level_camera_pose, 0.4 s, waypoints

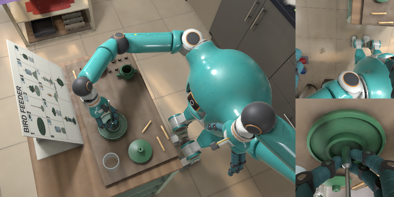R -90 966 389, 40 88 -23, 49 0 87, 7, tips 0 -11 146, 12 16 147, -12 10 147. L 276 705 211, 0 100 0, -37 0 93, 126, tips 0 75 145, 12 -74 147, -12 -74 147. Base. Camera 1019, 6 88 47, 100 -7 0
R477741347540588477549500587007t500500500i500500500m500500500 L569676303500600500463500593126t500500500i500500500m500500500 B500500500

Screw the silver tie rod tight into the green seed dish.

R477742348527589463580500560000t500517491i500487495m500488494
